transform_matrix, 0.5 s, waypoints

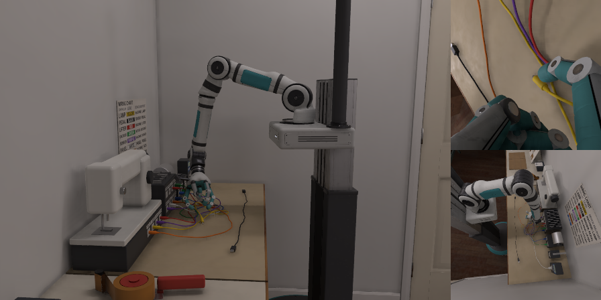R 470 34 71, -8 66 -74, -50 -67 -54, 39, tips 0 26 111, 33 -11 146, -14 -17 76, -20 28 146, -27 -9 147. Base. Camera 384 1657 561, -1 -99 -15, -100 1 0
matrix: 0.860 -0.504 -0.084 0.470 -0.328 -0.671 0.665 0.034 -0.391 -0.544 -0.742 0.071; gripper: 0.039; thumb: 0.000 0.026 0.111; index: 0.033 -0.011 0.146; middle: -0.014 -0.017 0.076; ring: -0.020 0.028 0.146; little: -0.027 -0.009 0.147
base: 0.000 0.000 0.000

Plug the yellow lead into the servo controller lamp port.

matrix: 0.868 -0.485 -0.105 0.468 -0.303 -0.686 0.662 0.035 -0.393 -0.543 -0.742 0.059; gripper: 0.043; thumb: 0.000 0.028 0.107; index: 0.036 -0.012 0.146; middle: -0.014 -0.017 0.080; ring: -0.023 0.032 0.146; little: -0.028 -0.009 0.147
